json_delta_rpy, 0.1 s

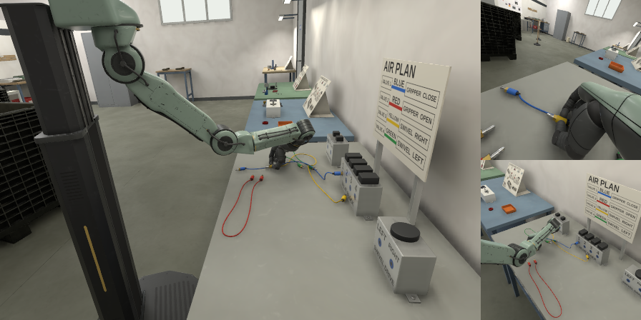R 618 152 799, -34 2 -94, 5 100 0, 0, tips 23 45 128, 24 72 130, 8 52 82, -13 49 73. Base. Camera 200 -975 1343, 21 90 -38, 97 -25 -5

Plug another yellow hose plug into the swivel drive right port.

{"arm": {"position": {"x": 0.1, "y": -0.1, "z": 6.2}, "middle": {"middle_x": 0.0, "middle_y": -0.2, "middle_z": -1.2}}}
